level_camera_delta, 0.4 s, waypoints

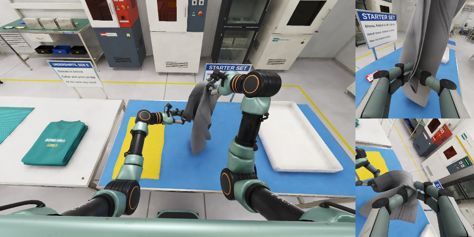R 142 352 475, -34 54 77, 43 -63 64, 0, tips 0 -10 143, 12 6 144, -12 6 144. L 42 573 470, 87 34 35, 41 -11 -90, 0, tips 0 5 140, 12 -9 143, -12 -8 143. Base. Head 1 51. Camera 898, 0 78 62, 100 0 0

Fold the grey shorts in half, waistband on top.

R500499500500500500500t500517491i500490495m500490495 L500500500t500488495i500511496m500511496
